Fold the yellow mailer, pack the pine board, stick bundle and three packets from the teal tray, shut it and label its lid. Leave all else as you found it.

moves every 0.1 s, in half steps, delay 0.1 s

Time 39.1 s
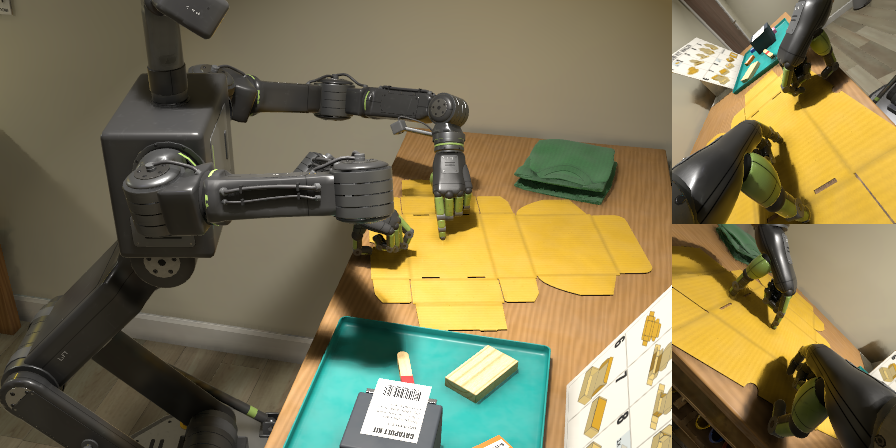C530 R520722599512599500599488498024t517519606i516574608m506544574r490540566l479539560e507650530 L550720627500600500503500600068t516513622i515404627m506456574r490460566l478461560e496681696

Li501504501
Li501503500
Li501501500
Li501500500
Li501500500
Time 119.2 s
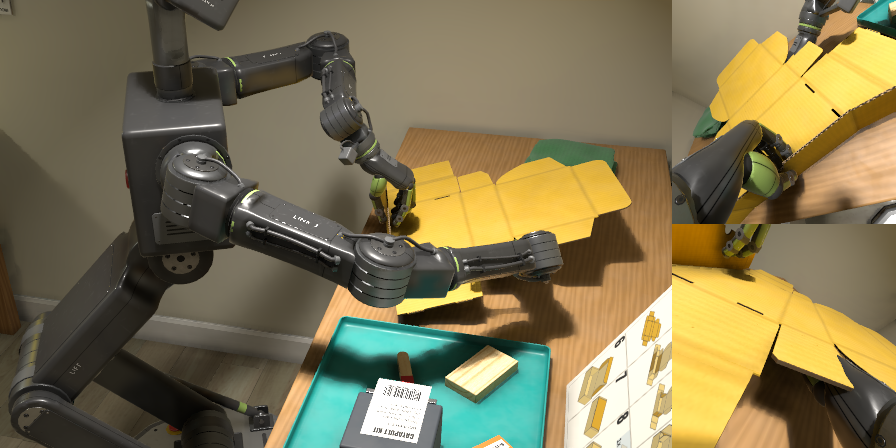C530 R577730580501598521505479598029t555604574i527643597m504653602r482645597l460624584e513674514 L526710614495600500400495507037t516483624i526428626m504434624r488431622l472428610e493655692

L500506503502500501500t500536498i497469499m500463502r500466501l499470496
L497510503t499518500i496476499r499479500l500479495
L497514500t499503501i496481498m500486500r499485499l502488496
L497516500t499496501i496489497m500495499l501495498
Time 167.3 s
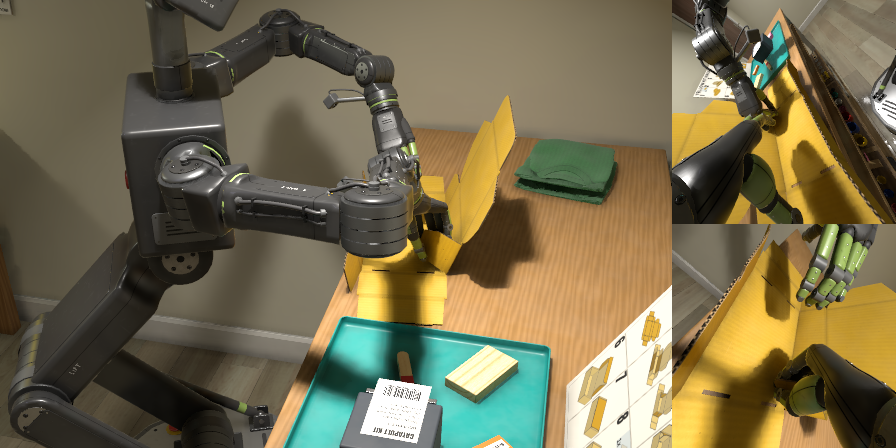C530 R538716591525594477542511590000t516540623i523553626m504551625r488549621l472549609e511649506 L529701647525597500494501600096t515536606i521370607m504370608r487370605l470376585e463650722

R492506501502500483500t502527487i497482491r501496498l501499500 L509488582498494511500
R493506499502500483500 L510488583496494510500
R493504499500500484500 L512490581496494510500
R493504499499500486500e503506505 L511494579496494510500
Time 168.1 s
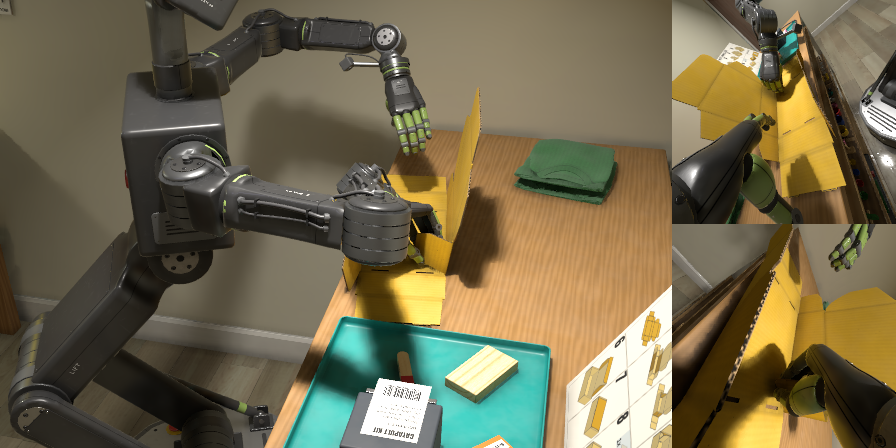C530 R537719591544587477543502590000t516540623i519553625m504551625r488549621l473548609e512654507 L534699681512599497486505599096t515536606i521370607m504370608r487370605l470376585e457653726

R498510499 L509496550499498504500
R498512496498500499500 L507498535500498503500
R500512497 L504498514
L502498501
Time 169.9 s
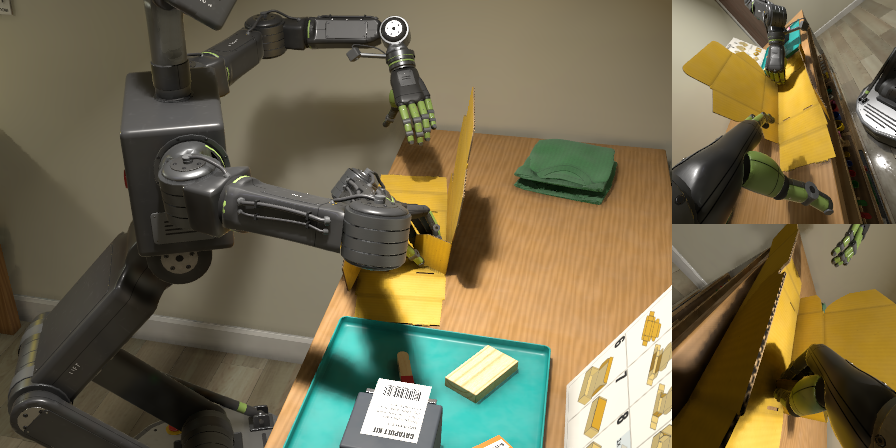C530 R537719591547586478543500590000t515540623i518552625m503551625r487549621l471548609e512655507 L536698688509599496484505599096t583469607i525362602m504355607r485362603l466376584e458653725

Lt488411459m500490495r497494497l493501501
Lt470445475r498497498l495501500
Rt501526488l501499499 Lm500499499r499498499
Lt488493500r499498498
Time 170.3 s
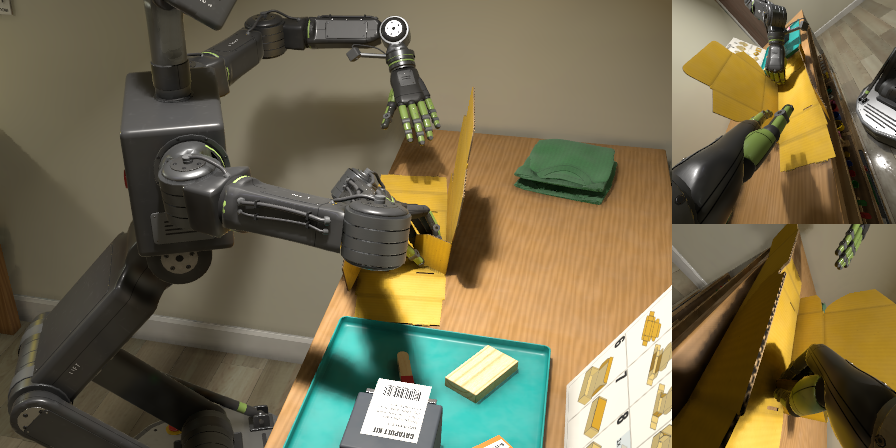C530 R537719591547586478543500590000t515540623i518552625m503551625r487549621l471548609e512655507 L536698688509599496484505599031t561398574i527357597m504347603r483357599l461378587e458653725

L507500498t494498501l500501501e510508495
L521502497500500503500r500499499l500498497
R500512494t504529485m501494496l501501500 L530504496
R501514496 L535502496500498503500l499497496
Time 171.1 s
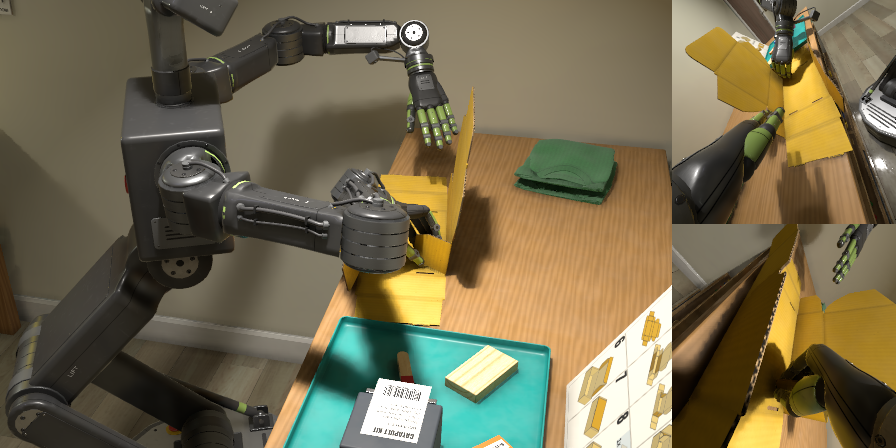C530 R537719591547585478543500590000t515540623i518552625m503551624r487549621l473549609e511656507 L548702687505600495483505598030t555396575i527357597m504347602r482355597l461379588e471656717

L539518491499498504500
L539522491500498506500
L539526489
L536532486500500503500
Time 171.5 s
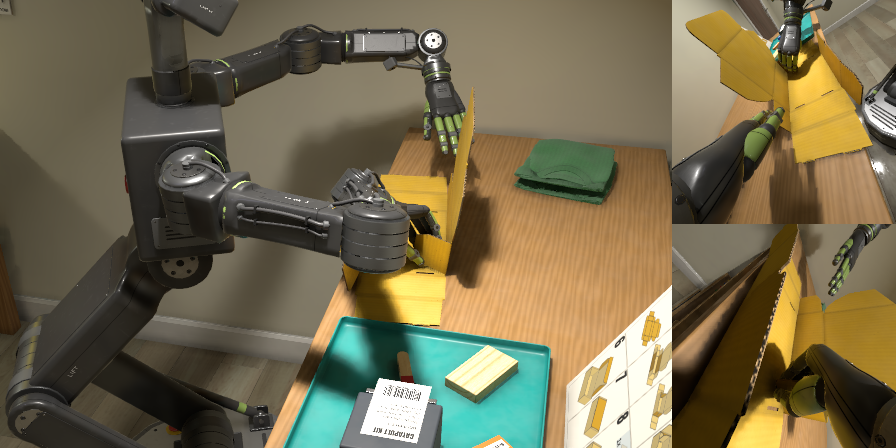C530 R537719591547586478543500590000t515540623i518552625m503551624r487549621l473549609e511656506 L556707686501600495482505598030t555396575i527357597m504347602r482355597l461379588e481659709

L531540482
L527550478e530520462
L514550475
L496542470501502498500
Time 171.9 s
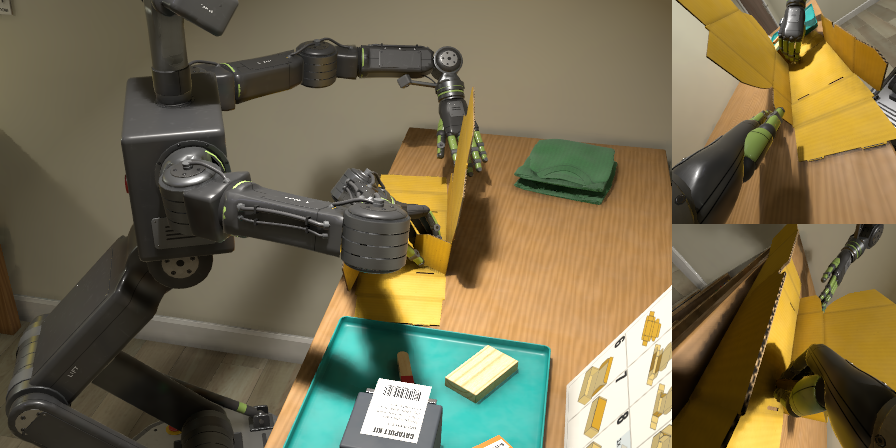C530 R537719591547586478543500590000t515540623i518552625m503551624r487549621l473549609e512656507 L561719680500600495482505598030t555396575i527357597m504347602r482355597l461379588e487663701

L470526477501508498500
L444508494500514500500
L433498495500512500500
L434494475500506500500e448488551
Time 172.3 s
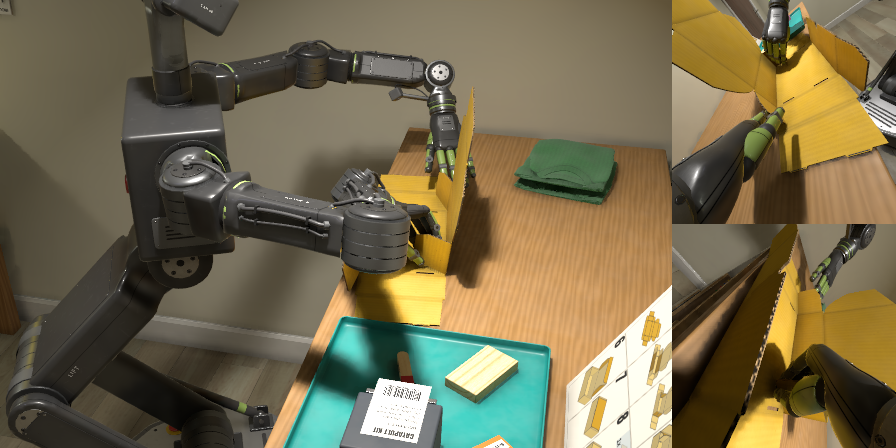C530 R537719592547585478543500590000t515540623i518552625m503551624r487549621l473549609e511656507 L549721677501600496490504599030t555396575i525357597m504347602r482355597l461379588e479665710

L442494460500496500500i502500500e452486543
L449496456500484500500e449488541
R500514494 L455498461499476502500e450492536
L463496466497474500500i502499499
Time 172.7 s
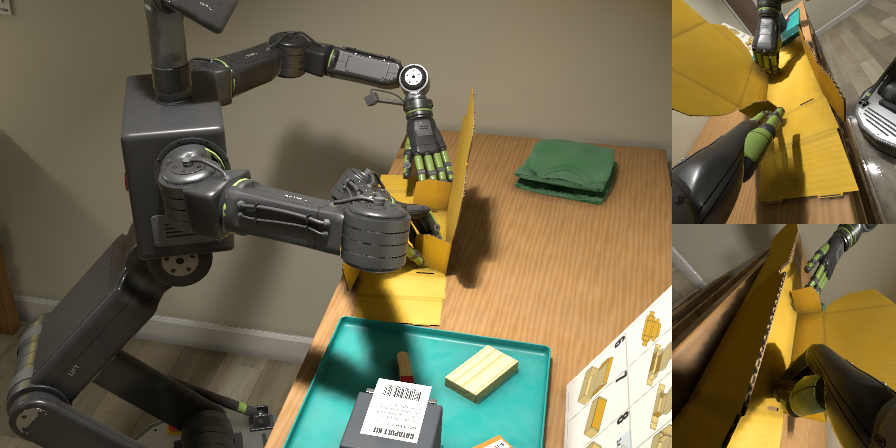C530 R537719592547585478543500590000t515540623i518552625m503551624r487549621l473549609e512656507 L540720670501600496478504598029t555396575i527357597m503347603r482355597l461379588e468662719

L472496471498474499500i500499500m502499499
L478494473500476500500
L480496475500478500500m502498498
L483498474498480499500m502498497
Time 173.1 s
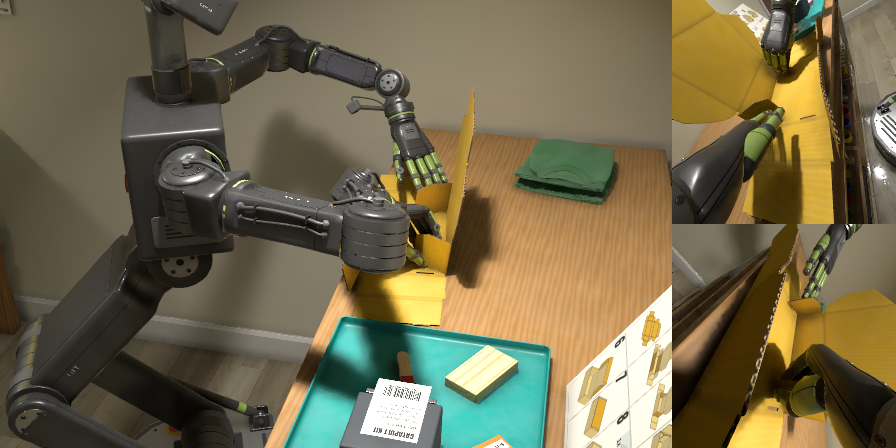C530 R537719591547585478543500590000t515540623i518552625m503551624r487549621l473549609e511656506 L534720664502600496460504592030t555396575i527356597m504348603r482355597l461379588e462660723

L487498475498480499500m502498497
L490500478500482500500i500500499
L491500479500484500500
L491498479500486500500i500501500m501499499
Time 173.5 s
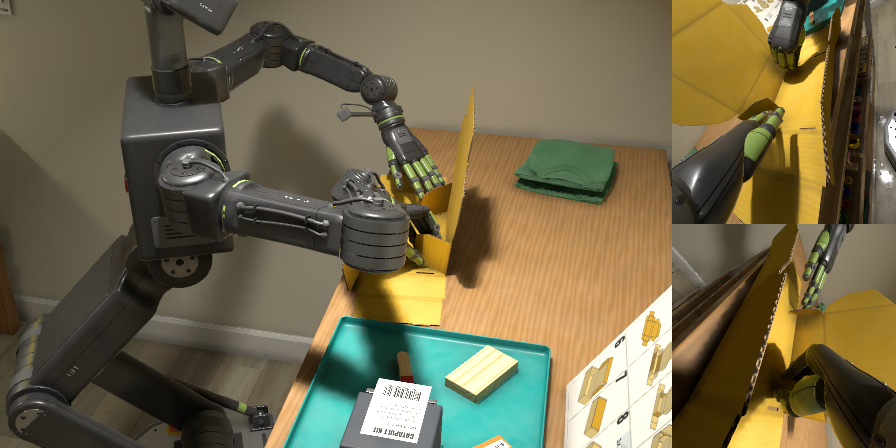C530 R537719591547585478543500590000t515540623i518552625m503551624r487549621l473549609e511656506 L532720659503600496447505585030t555396575i527356596m505347602r482355597l461379588e459658724

L494498479500486500500e501484498
L494500479500488500500i500500501m500499499
L496500483500492500500m500499499
L499498492l500501501
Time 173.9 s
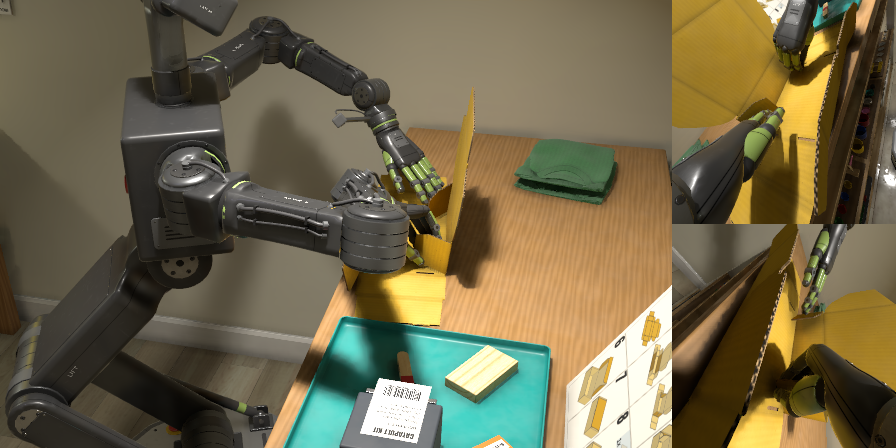C530 R537719591547585478543500590000t515540623i518552625m503551624r487549621l473549609e511656506 L530720656503600496439505579030t555396575i527356597m505347602r482355597l461379588e460655724

Ll500498497
Li500500499m500498498
hold
L502496504i500500499
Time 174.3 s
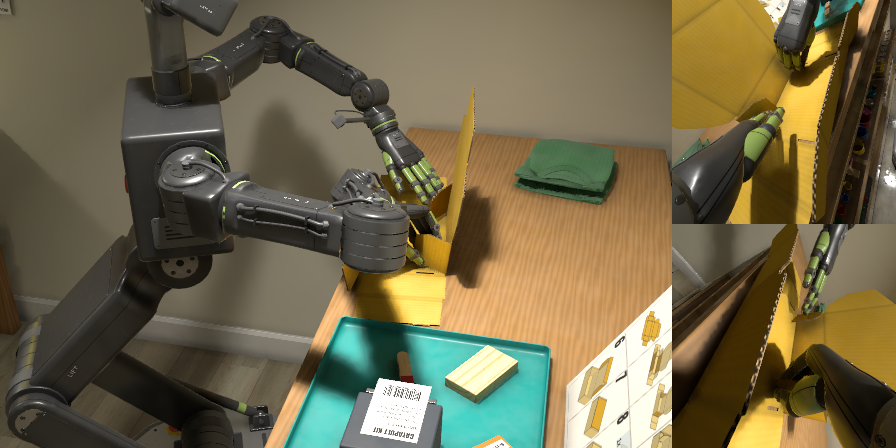C530 R537719591547585478543500590000t515540623i518552625m503551624r487549621l473549609e511656506 L530720655503600496440505579030t555396575i527357596m505346602r482355597l461379588e460655724

L503490515500504500500
L503484524500508500500m499499499
L503484527500510500500
L502484525500508500500
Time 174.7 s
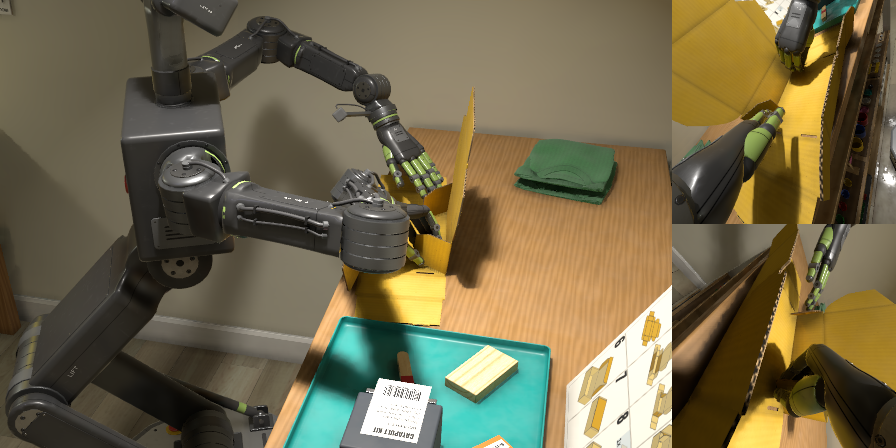C530 R537719591547585478543500590000t515540623i518552625m503551624r487549621l473549609e511656506 L531717660503600496444506582030t555396575i527357596m505346601r482355597l461379588e457656725

L500484524502506501500m499499499
L498480524502504501500m499499498
L492478525501504498500m500500499
L483476525m500501501
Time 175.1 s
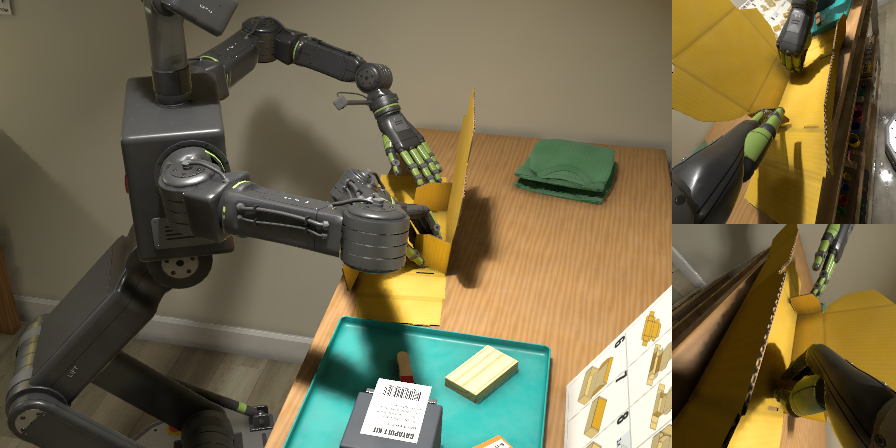C530 R537719591547585478543500590000t515540623i518552625m503551624r487549621l473549609e511656506 L530713667504600496447505585030t555396575i527357596m504345600r482355597l461379588e454656727

L478474526l499498497
L472474526501502498500e463488513
L467472527
L461474527501502498500
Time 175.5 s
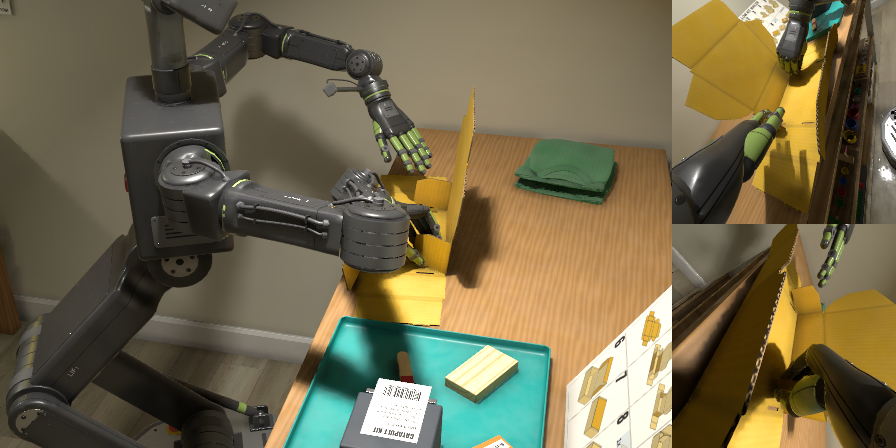C530 R537719591547585478543500590000t515540623i518552625m503551624r487549621l473549609e512656507 L523707673505600497448506585030t555396575i527357596m504346601r482355597l461380588e445654730

L455482527
L454488529503504500500
L451494532503506497500
L447500534503504497500
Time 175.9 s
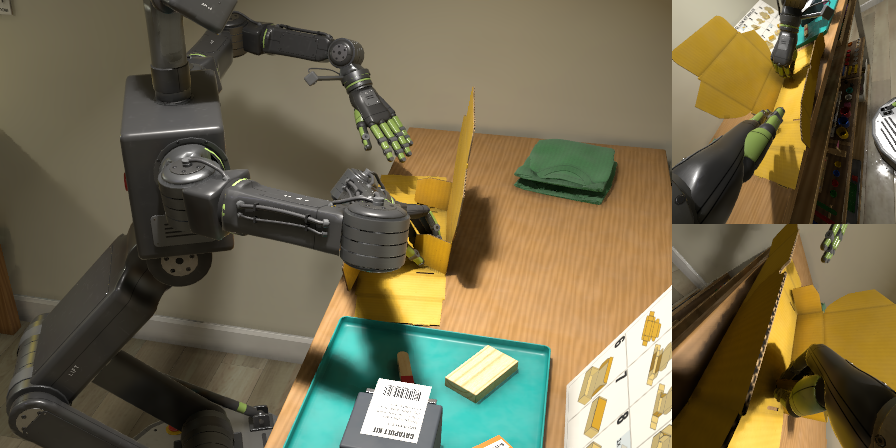C530 R537719591547585478543500590000t515540623i518552625m503551624r487549621l473549609e512656507 L512705680507600498451505587030t555396575i527357596m504346601r482355597l461380588e433656732

L442502534503504497500
L440504527503506497500
L440510514503504497500
L442526503
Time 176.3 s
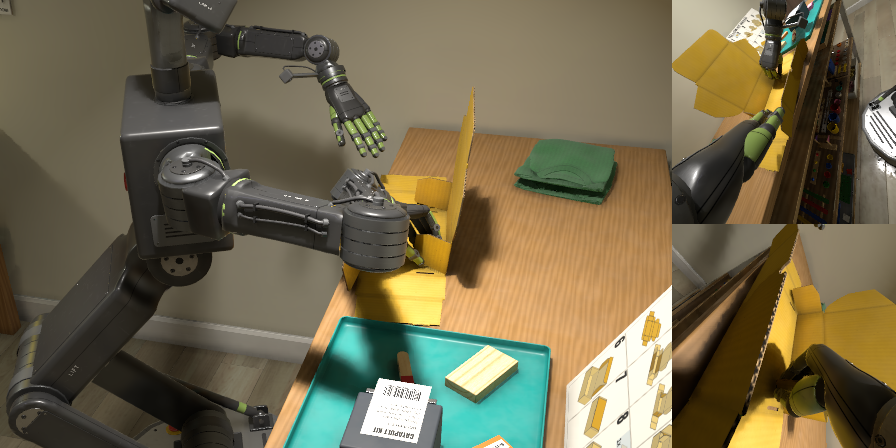C530 R537719591547585478543500590000t515540623i518552625m503551624r487549621l473549609e512656507 L499707685511599500453505588030t555396575i527357596m504346601r482355597l461380588e417658733

L443544496
L457558489
L484566481
L516552482501504498500
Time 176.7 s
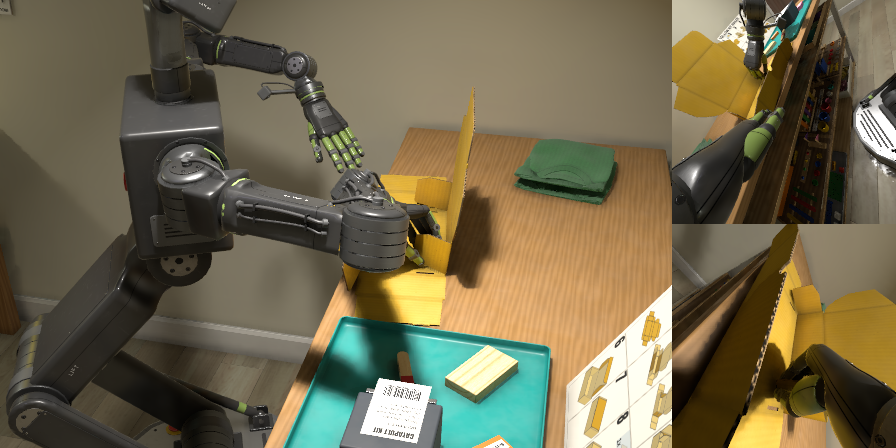C530 R537719591547585478543500590000t515540623i518552625m503551624r487549621l473549609e512656507 L492720683510599500454505589030t555396575i527357596m504346602r482355597l461380588e409660732

L545518494504506495500
L564496502504510493500
L574490503504514490500
L576490497505520488500r499500500
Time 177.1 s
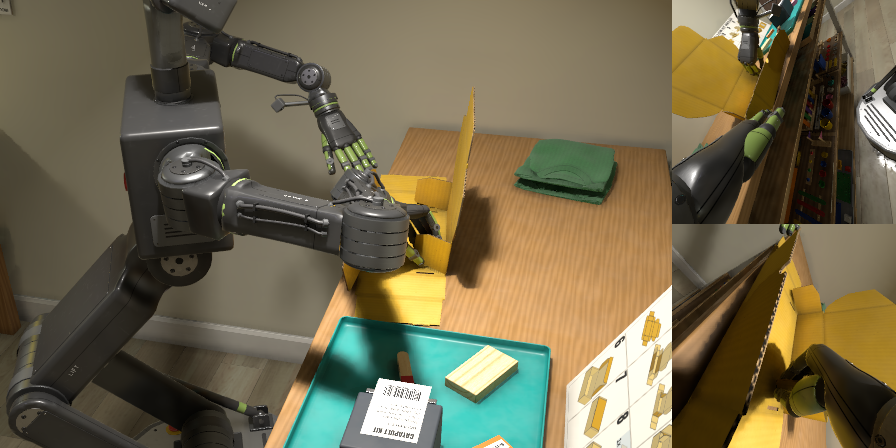C530 R537719591547585478543500590000t515540623i518552625m503551624r487549621l473549609e512656507 L504720683515599501461505592030t555396575i527357596m504346602r483355598l461380588e422660733

L574492487505524488500
L565494480505526485500
L554494478503526487500r498499499
L545494478502526489500
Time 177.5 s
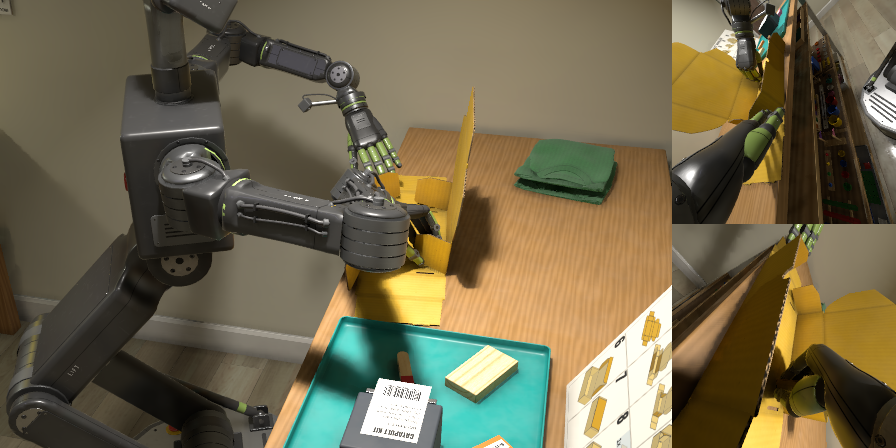C530 R537719591547585478543500590000t515540623i518552625m503551624r487549621l473549609e512656507 L520719679526597499483505598030t555396575i527357596m505347603r482355597l461380588e437660732

L541494480502526489500r500501500
L534496479502524489500r501501500
L530498478501522490500e539488491
L525498477499522492500e538486490
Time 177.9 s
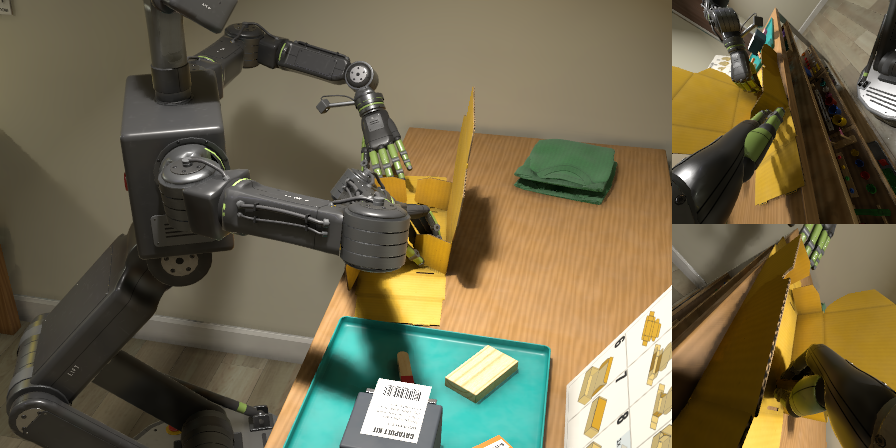C530 R537719591547585478543500590000t515540623i518552625m503551624r487549621l473549609e512656507 L526718675532595495500505600030t555396575i527357596m504347603r482356597l461380588e447659729

L524498476499520492500
L517502475501520493500
L514502475500518494500
L512504476500518494500m500499499
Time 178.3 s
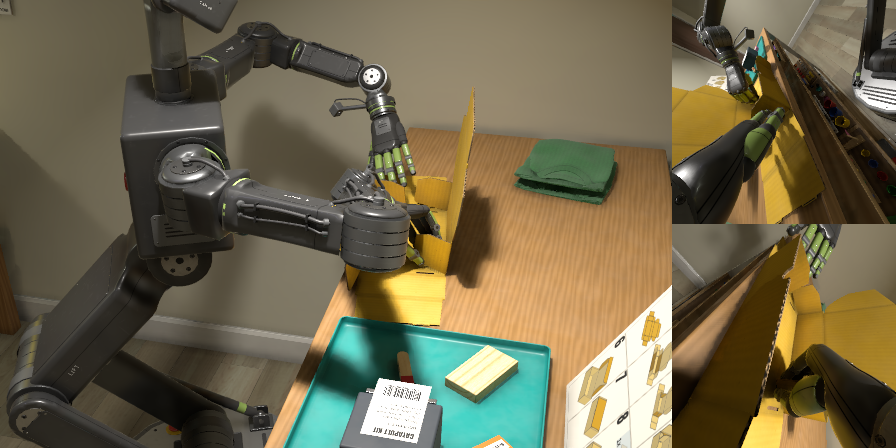C530 R537719591547585478543500590000t515540623i518552625m503551624r487549621l473549609e512656507 L531719669537592488517505598030t555396575i527357596m504347602r483356597l461380588e454660727

L512502476500516494500
L510502477500516494500
L508502478500516497500m501499498
L507502480501514498500i500501501m501500500
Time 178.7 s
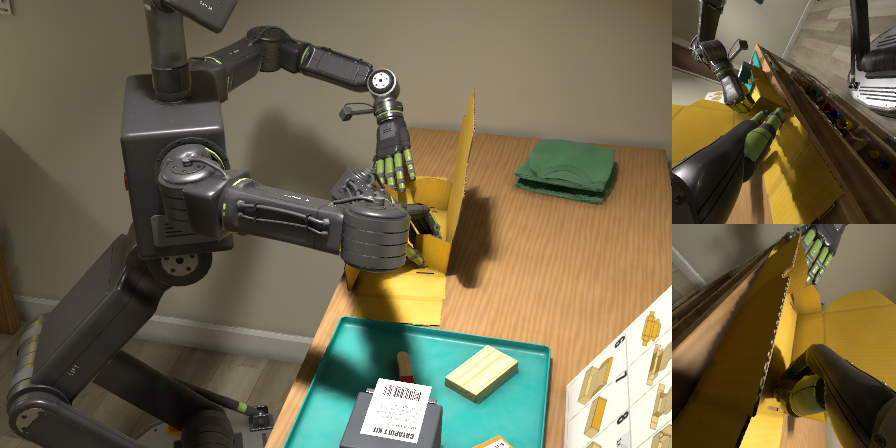C530 R537719591547585478543500590000t515540623i518552625m503551624r487549621l473549609e512656507 L533719664538591483530505595030t555396575i526357597m504346601r483356597l461380588e459662725

L504502480501512498500i500501501
L504502483498512499500i500501501m500501501
L506502481498514499500i501500501
L503502484501510498500
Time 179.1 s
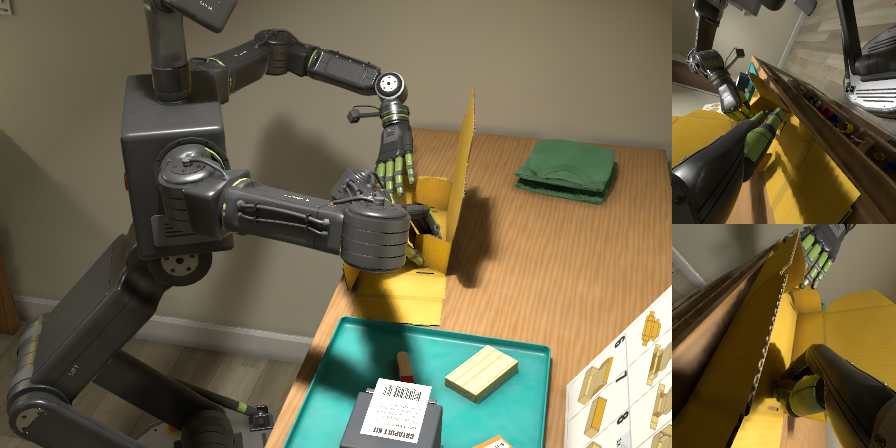C530 R537719591547585478543500590000t515540623i518552625m503551624r487549621l473549609e512656507 L534720660537591479539506592029t555396575i526359599m505347602r483356597l461380588e463663722

L501500493501504498500i501499499
Li501497497
hold
Li501497497
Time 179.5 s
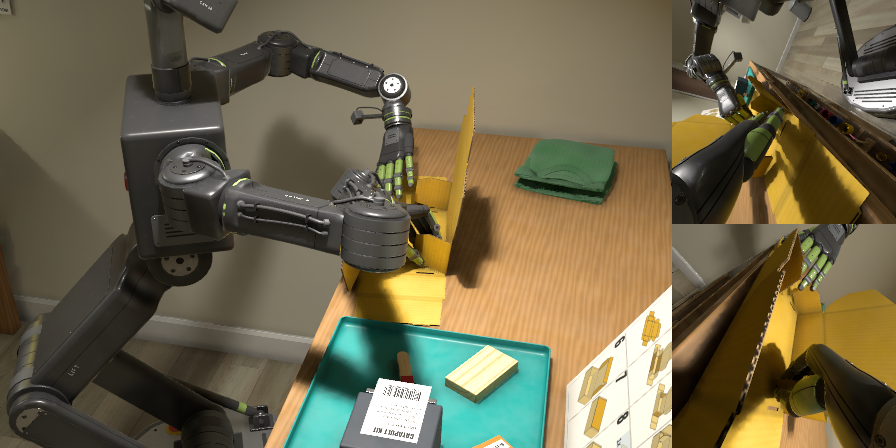C530 R537719591547585478543500590000t515540623i518552625m503551624r487549621l473549609e512656507 L534720660537590479540505592030t555396575i527357597m505347602r483356597l461379588e464663722

L500498497i501500500
Li501501501
L498498499
L493496508499496502500i501500500
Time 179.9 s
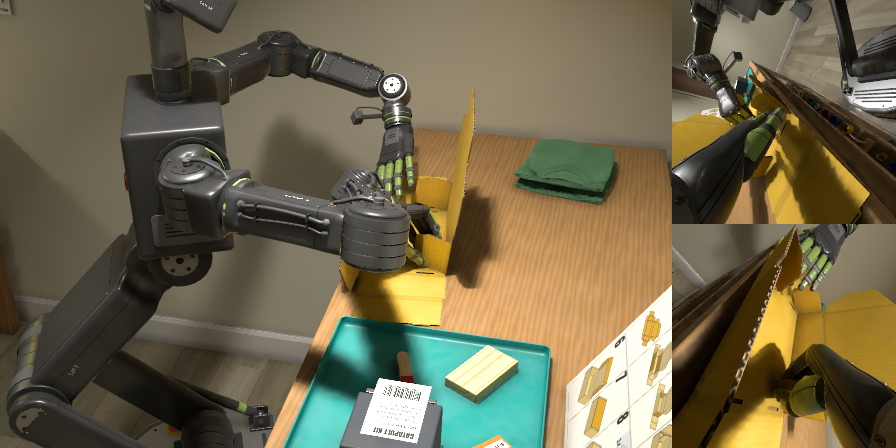C530 R537719591547585478543500590000t515540623i518552625m503551624r487549621l473549609e512656507 L534720660537591479539505592029t555396575i527358599m505347602r483356597l461379588e463663722

L487492515499492504500i501499498e482486511
L484490518499490504500i501497496e480486511
L485486521499488504500
L489484522498486506500i501497496
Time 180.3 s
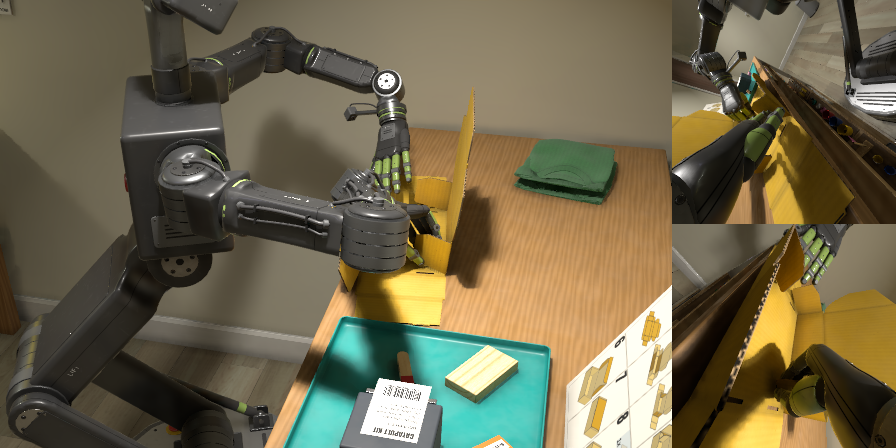C530 R537719591547585478543500590000t515540623i518552625m503551624r487549621l473549609e512656507 L531718665535592481531508595030t555396575i527356596m505347602r483356597l460379588e459661725

L493480520496484507500
L504470514494484510500
L516464509494484513500i500500499
L523464507494486516500i499502502
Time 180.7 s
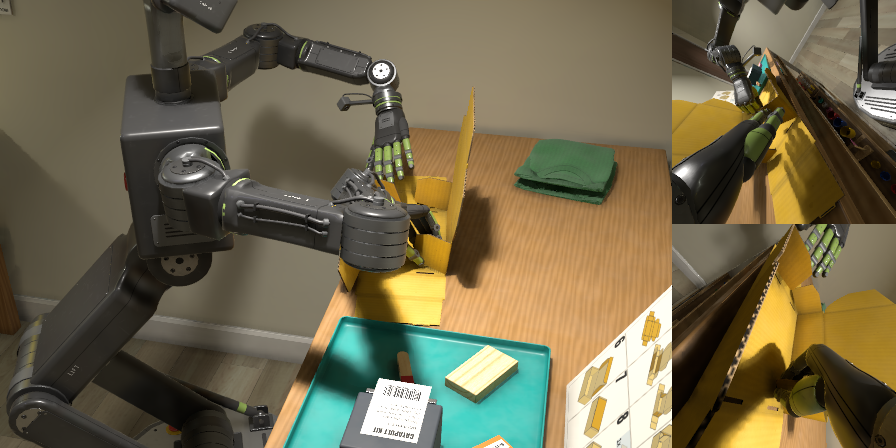C530 R537719591547585478543500590000t515540623i518552625m503551624r487549621l473549609e512656507 L532712668531593481519513597031t555396575i528355594m505347602r483356597l460379588e456659726

L523470501494488516500i499502503
L515490489494490513500
L507506477494492510500
L504516483
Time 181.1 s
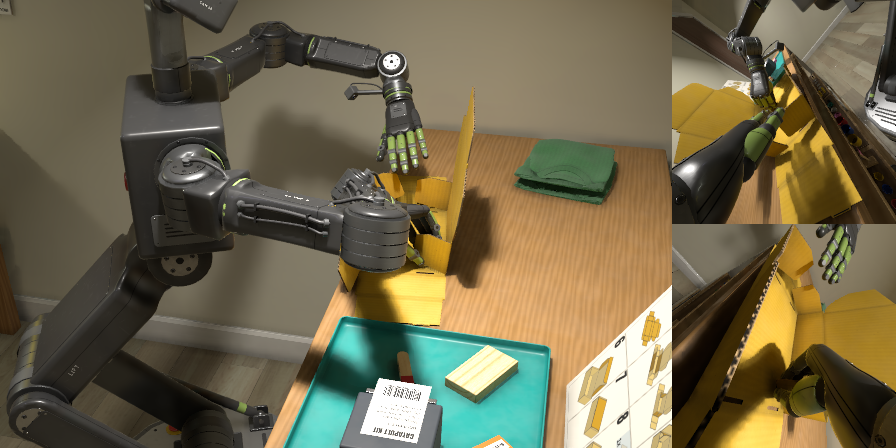C530 R537719591547585478543500590000t515540623i518552625m503551624r487549621l473549609e512656507 L535710666522595479510520598030t555396575i527356597m505347602r483356597l460379588e460659724

L504520490
L504520495
L504520498
L501512498e504500498
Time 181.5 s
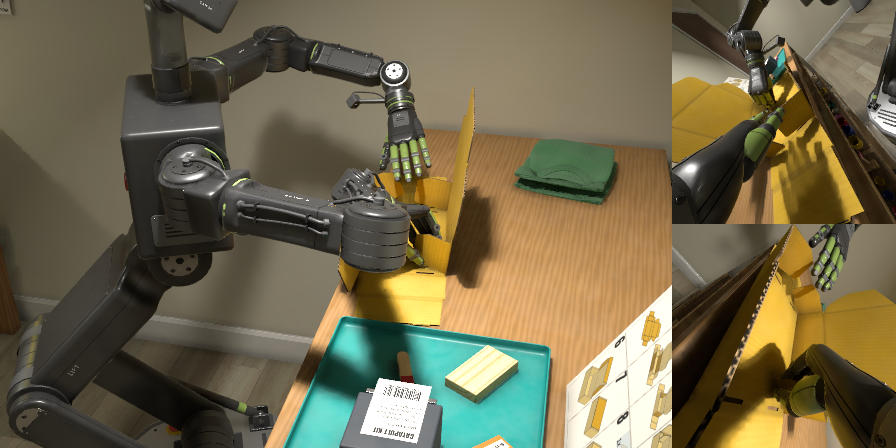C530 R537719591547585478543500590000t515540623i518552625m503551624r487549621l473549609e512656507 L535714665522595478510520597030t555396575i527357597m505347602r483356597l460379588e462661723

Le500494500
hold
hold
L496488507500496503500
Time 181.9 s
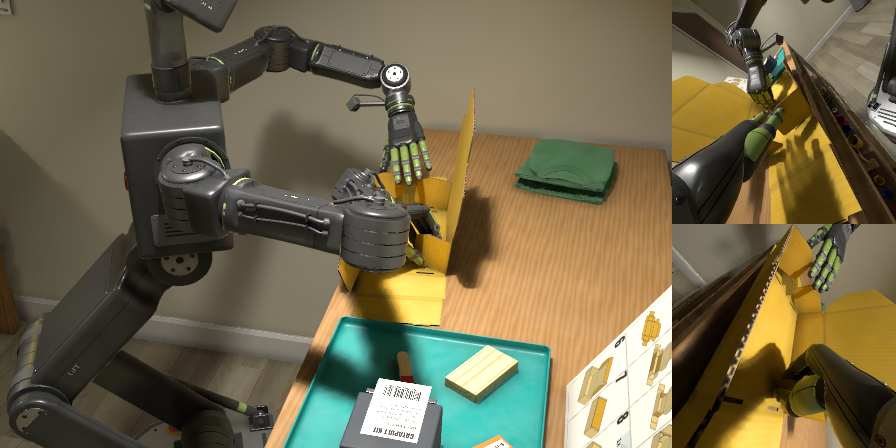C530 R537719591547585478543500590000t515540623i518552625m503551624r487549621l473549609e512655507 L535715665522595478509520598030t555396575i527357597m505347602r483356597l460379588e462661723

L491478516500492503500
L489472519503492503500
L486472519503492503500
L482478521505488504500
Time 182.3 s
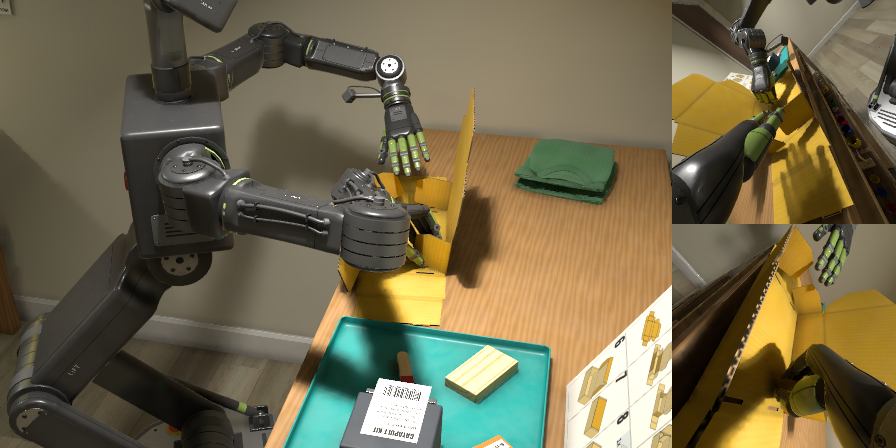C530 R537719591547585478543500590000t515540623i518552625m503551624r487549621l473549609e512655507 L532709670521596482502518598030t555396575i527357597m505347602r483356597l460379588e457658725

L478486523505486504500
L473492525503482505500
L467496529502478507500
L457498534502474510500
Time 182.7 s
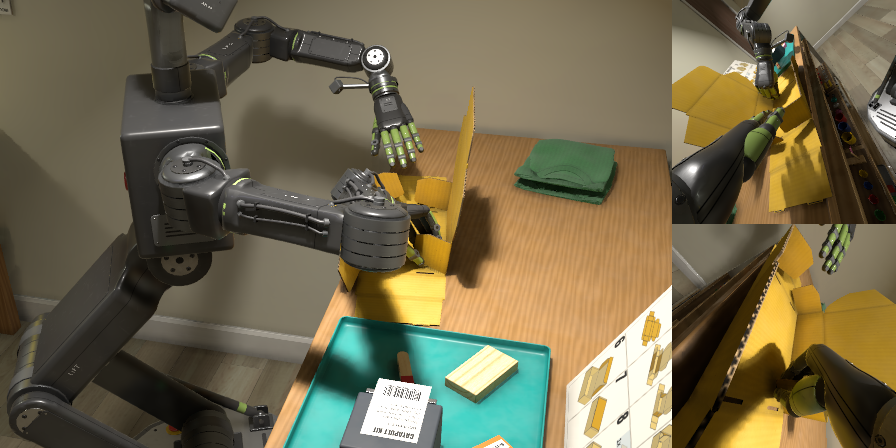C530 R537719591547585478543500590000t515540623i518552625m503551624r487549621l473549609e512655507 L527708676520597486489516598030t555396575i527357597m505347602r483356597l460379588e448657729

L447498537502472510500
L440498536503470508500
L437498536504468511500
L440498530504468511500
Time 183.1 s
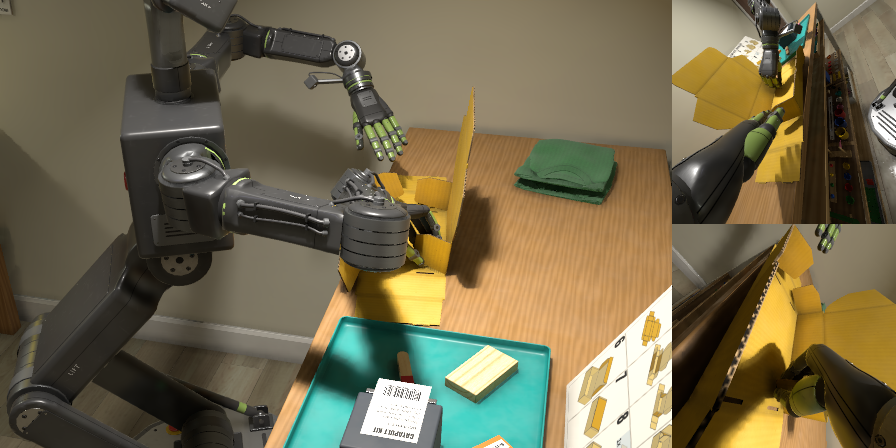C530 R537719591547585478543500590000t515540623i518552625m503551624r487549621l473549609e512655507 L514708684515599493465512593030t555396575i527357597m505347602r483356597l460379588e430657733

L445500527504466511500
L452504522501466511500
L457510516498466511500
L460520513496466510500
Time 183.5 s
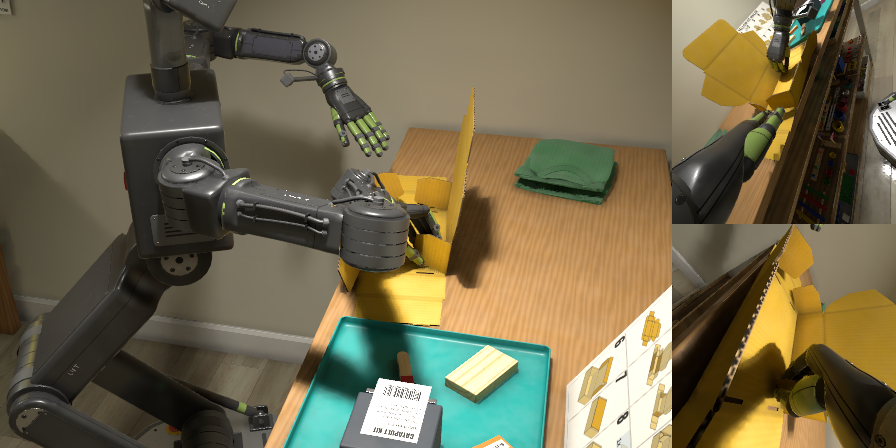C530 R537719591547585478543500590000t515540623i518552625m503551624r487549621l473549609e512656507 L501710690508600496438508578030t555396575i527357597m505347602r483356597l460379588e415659732

L464530511498468509500e448516492
L472536508498470509500e460516492
L479540503498472509500e471508494
L490540502499476507500e484500497
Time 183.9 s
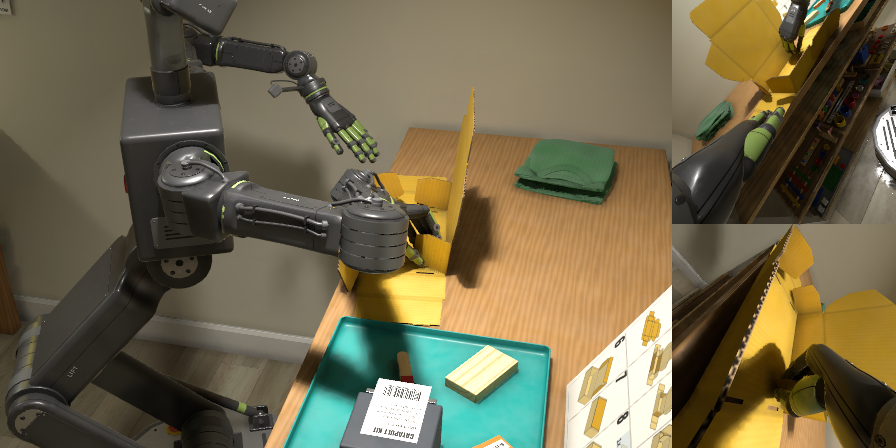C530 R537719591547585478543500590000t515540623i518553625m503551624r487549621l473549609e511656506 L495718692502600495422505562030t555396575i527357597m505347602r483356597l460379588e406661731

L497540503498478506500e494500498
L499542502497482503500e498502499
L499546502499488502500
L498538499500490500500
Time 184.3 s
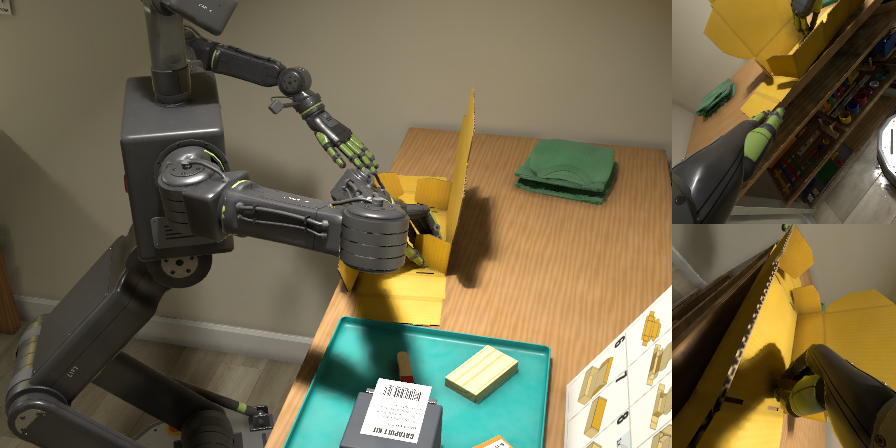C530 R537719591547585478543500590000t515540623i518553625m503551624r487549621l473549609e511656506 L494727693500600494415504553030t555396575i527357597m505347602r483356597l460379588e405661731

L501528498500492500500
L513516498
L524510497
L521504497
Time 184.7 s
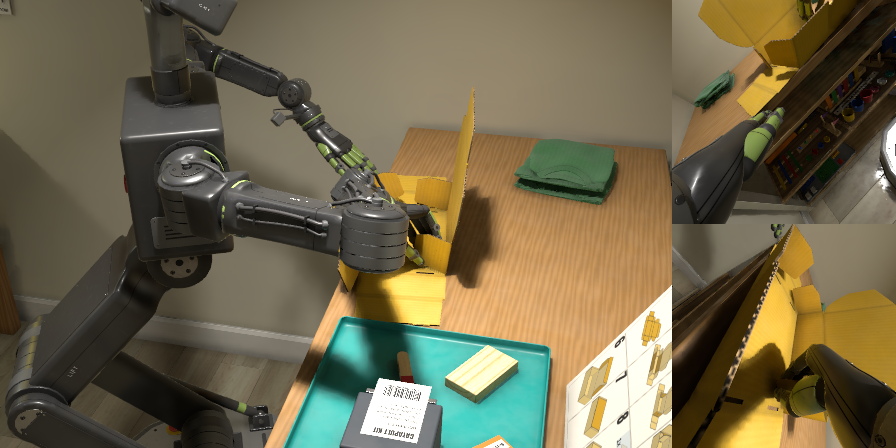C530 R537719591547585478543500590000t515540623i518552625m503551624r487549621l473549609e511656506 L497731693501600494413504550030t555396575i527357597m505347602r483356597l460379588e409661732

hold
hold
hold
L500490497
L500482497
